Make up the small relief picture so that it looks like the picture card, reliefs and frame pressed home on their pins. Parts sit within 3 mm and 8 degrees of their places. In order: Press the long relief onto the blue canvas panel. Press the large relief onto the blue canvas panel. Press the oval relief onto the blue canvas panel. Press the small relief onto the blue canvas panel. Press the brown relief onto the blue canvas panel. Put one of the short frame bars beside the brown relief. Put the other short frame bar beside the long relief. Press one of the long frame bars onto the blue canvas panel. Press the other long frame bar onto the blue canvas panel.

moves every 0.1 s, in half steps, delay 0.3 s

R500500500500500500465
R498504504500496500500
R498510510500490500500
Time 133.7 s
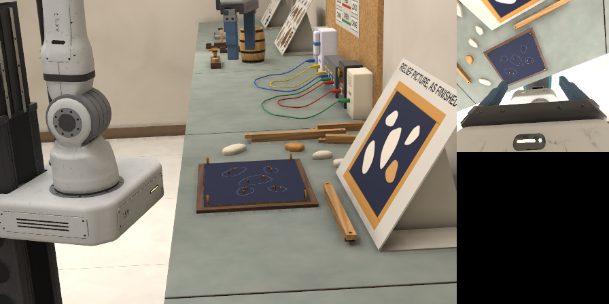C517 R506551591501600497472497404110e415486615

R496520520500482500500
R496530529500474500500
R494536534500468500500
R493536536500466500500
R493534536500466500500
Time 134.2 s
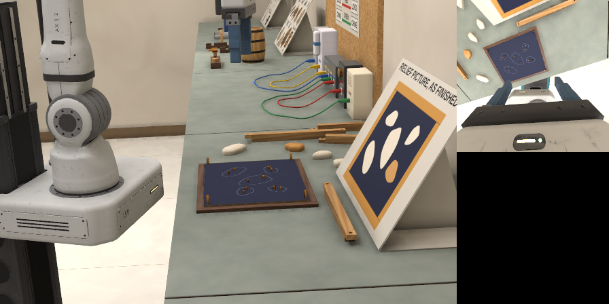C517 R506554594501600497482497402086e414486615

R494534534500468500500
R496536535500468500500
R495536537502466501500
R495536537502466501500
R493536536501468498500
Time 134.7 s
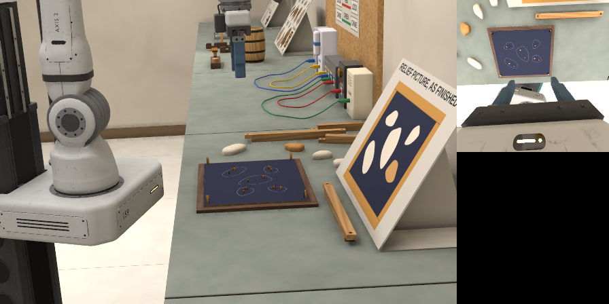C517 R504564605502600497513497401075e413486615

R494536534501468498500
R494536534500468500500
R496538535500468500500
R495536537500466500500
R495528528502472501500
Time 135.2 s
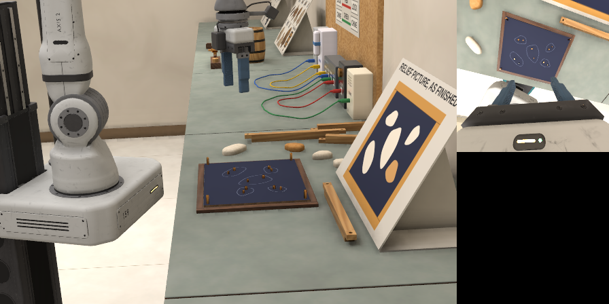C517 R503575616503600498545497411075e414486615

R497518518502482501500
R499510508
R498504504500498500500
hold
hold
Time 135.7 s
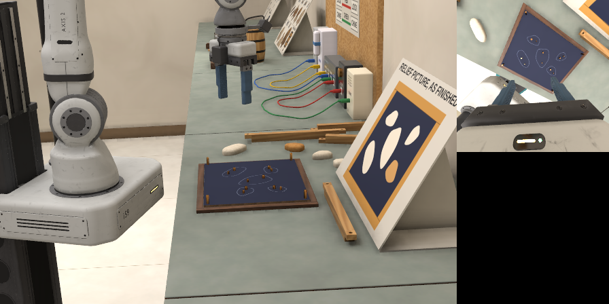C517 R502582623503600499563497422075e416486615

R499500502500500500493
R501504513500498500500
R499512528500496500500
R499522549500494500500
R497528564500494500500
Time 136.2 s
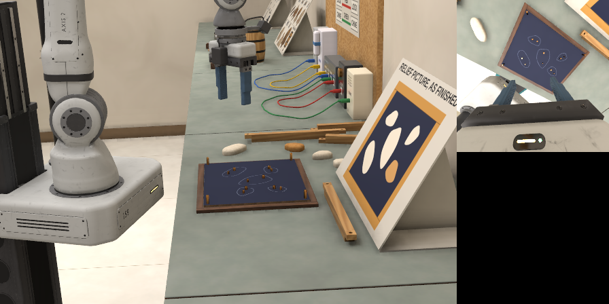C517 R502582624503600499563497423068e416486615

R497532573500492500500
R497532575501492498500
R497532573503492499500
R497532573502492501500
R499532574502492501500
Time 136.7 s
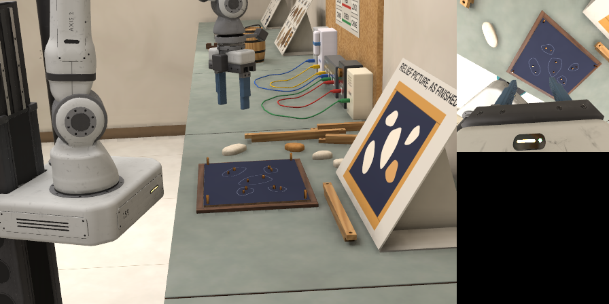C517 R501589639503600499568497426068e421486616

R499532574500490500500
R499532574501490498500
R499532574502492501500
R499532574502492501500
R499530569502492501500
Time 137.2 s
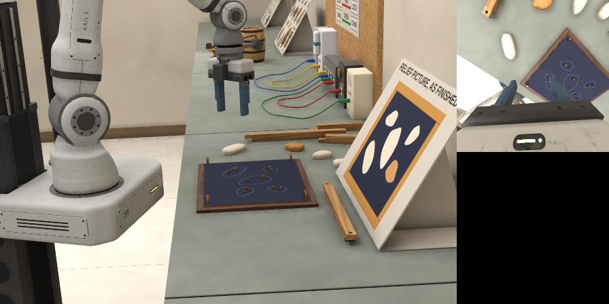C517 R500599660504600499574497433068e432488624

R498522551
R498512530501498498500
R499506513501498498500
hold
hold
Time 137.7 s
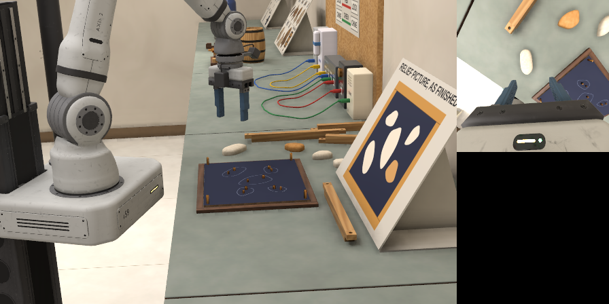C517 R500605675503600499577497436068e439490632

hold
R499512502500500500486
R500526506500502500500
R498544510500504500500
R496558514500504500500
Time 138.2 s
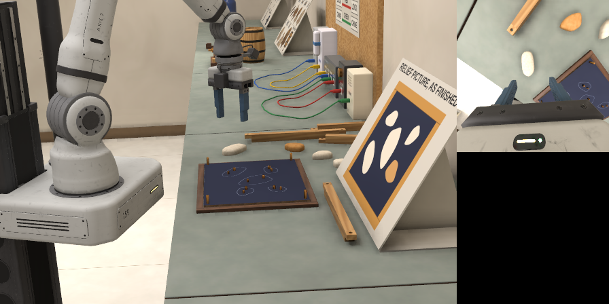C517 R500606676504600500578497437068e439490633

R496564514502504501500
R499562513502504501500
R499544508
R500526506500502500500
R498510504
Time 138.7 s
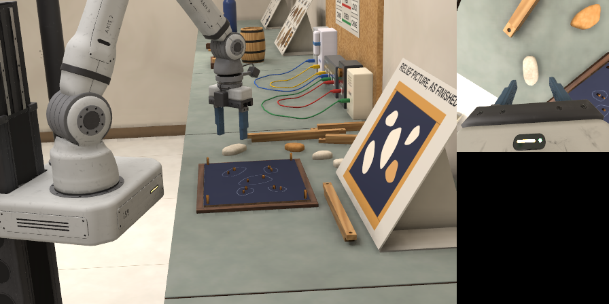C517 R499621679503600500575498434065e449495641

hold
R500500500
hold
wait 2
R500502500
R500508500
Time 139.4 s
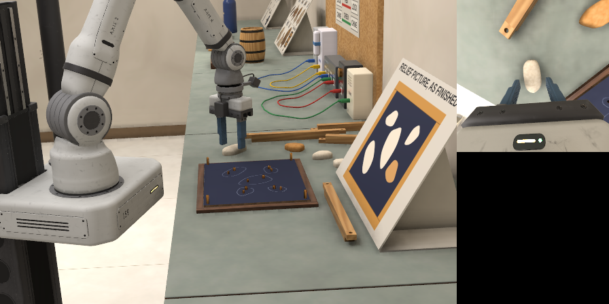C517 R499625680503600500575498434054e451497643

R500514500
R500516500
R500514500
R500508500
hold
R500500500
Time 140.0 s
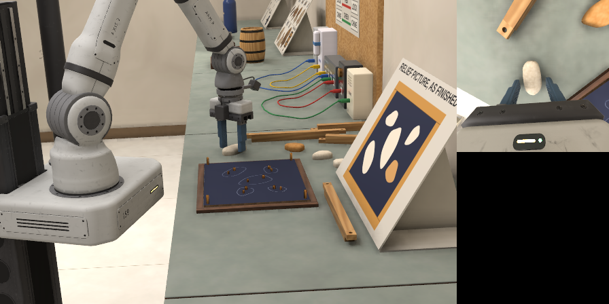C517 R499627680503600500575498434054e452498644

R500500500500500500460
R500500500500500500460
R500500500500500500460
R500500500500500500460
R500500500500500500490
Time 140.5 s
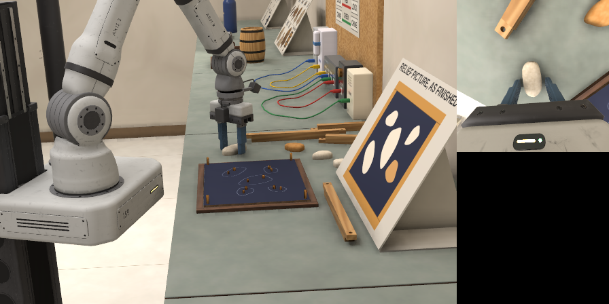C517 R499629680503600500575498434042e453498645

R500500500500500500490
R500500500500500500490
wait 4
R500488500
R499474497
R498458488500498500500
R498450480
R500460463500496500500
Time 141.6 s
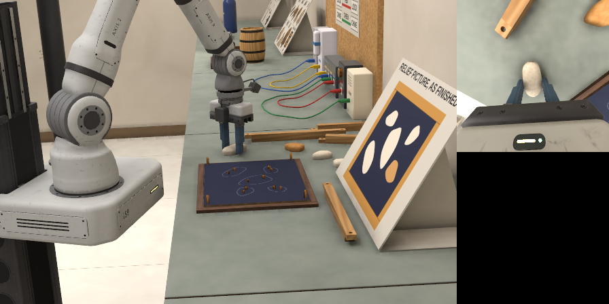C517 R499627680503600500575498434038e451497643

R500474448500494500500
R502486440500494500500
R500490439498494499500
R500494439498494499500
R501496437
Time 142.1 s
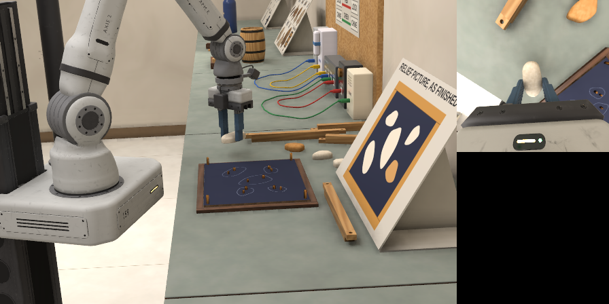C517 R499617671503600500577498436038e445492634

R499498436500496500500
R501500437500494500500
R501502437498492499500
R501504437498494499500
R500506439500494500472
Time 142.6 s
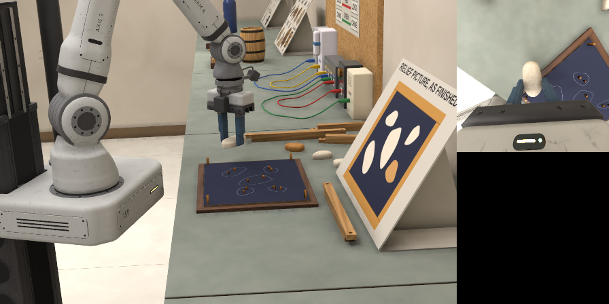C517 R499616656503600501580498440038e442490628

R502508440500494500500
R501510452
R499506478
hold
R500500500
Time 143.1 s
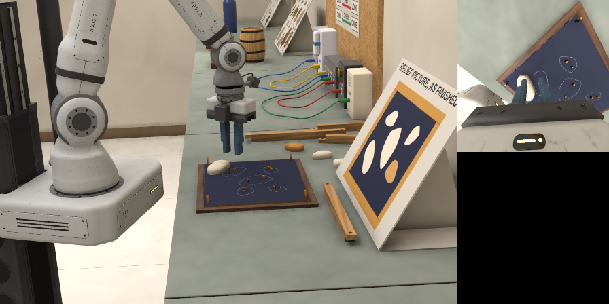C517 R499618638503600501583498445014e441489621

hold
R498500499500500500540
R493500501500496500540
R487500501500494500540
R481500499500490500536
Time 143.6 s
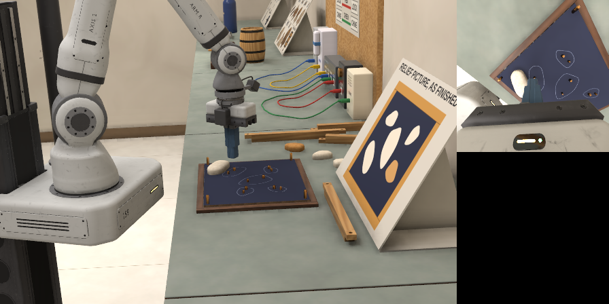C517 R499619637503600501583498445000e441489621

R475500498500488500500
R472498499500486500500
R472500499500488500500
R477508499500490500500
R481512499500492500500
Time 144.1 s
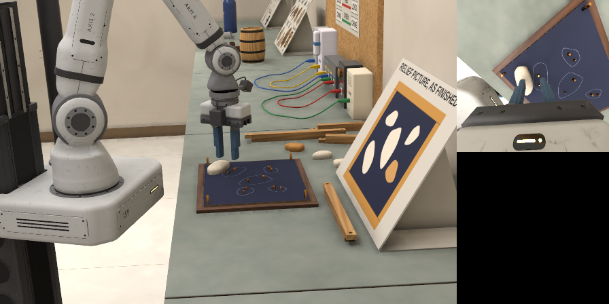C517 R495619637503600501587497451035e438489621

R489510500
R495506502
R499504502
hold
hold
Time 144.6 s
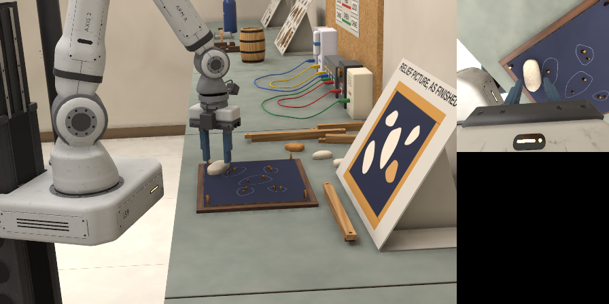C517 R490620637503600501591497458044e436488621

hold
R500502500500498500500
R503506499500496500500
R503508499
R500510500
R500512500
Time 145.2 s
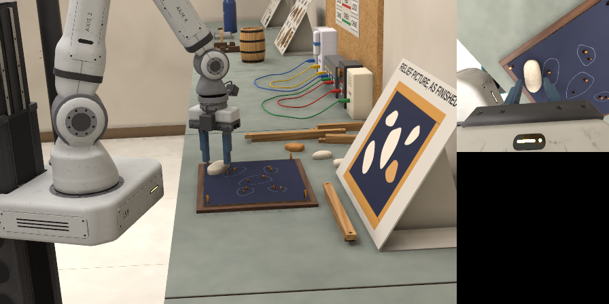C517 R489621637503600501591497459044e437488621

R500512500
R500510500
R498508499
R500508500
R500506500
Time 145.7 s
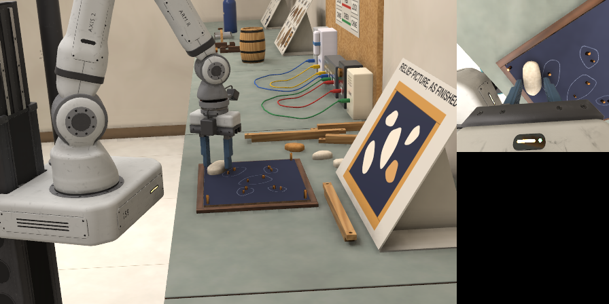C517 R490624637503600501592497460044e440489622

R500504500
hold
hold
R500500500
R500502500
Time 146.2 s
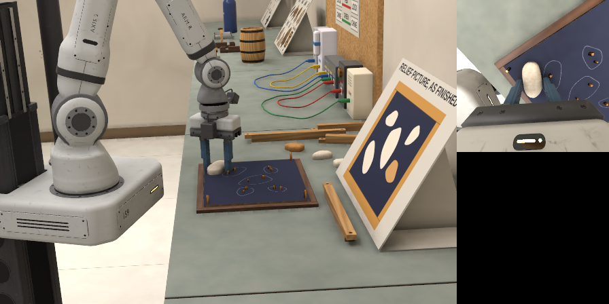C517 R490626637503600501592497460044e442490622

hold
hold
R500502500
hold
R500500500
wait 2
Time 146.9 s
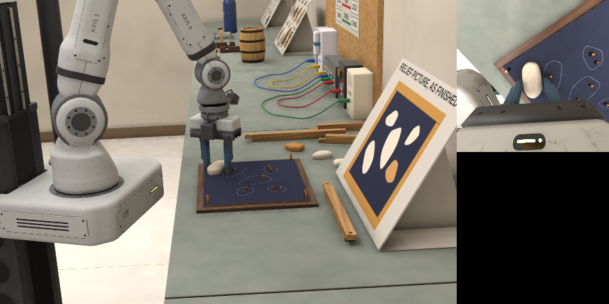C517 R490626637503600501592497460044e442490622

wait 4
R500498500500500500497
hold
hold
hold
R500500500500500500497
hold
R500500500500500500497
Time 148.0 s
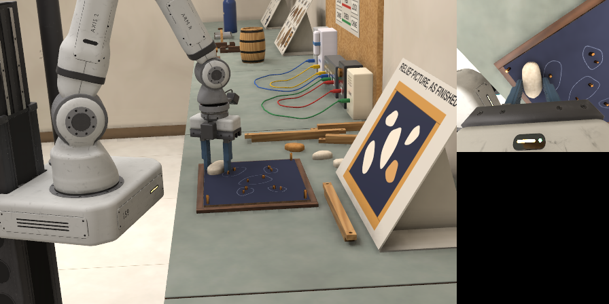C517 R490626637503600501592497460041e442490622

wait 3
R500494500
R500490500
R503484499500502500500
R508484497500504500500
R516488494500508500500
R522494490500510500500
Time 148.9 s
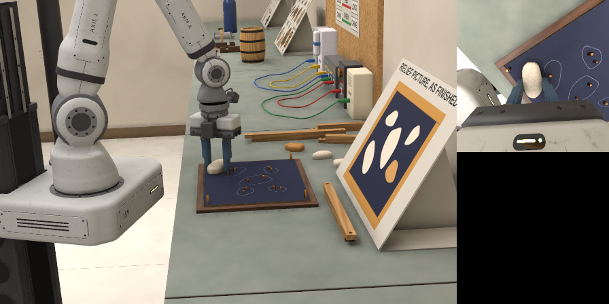C517 R490625637503600501592497460038e441489622

R524498489500512500500
R522500490500512500500
R522502490500512500500
R522504490500512500500
R517504492498508499500
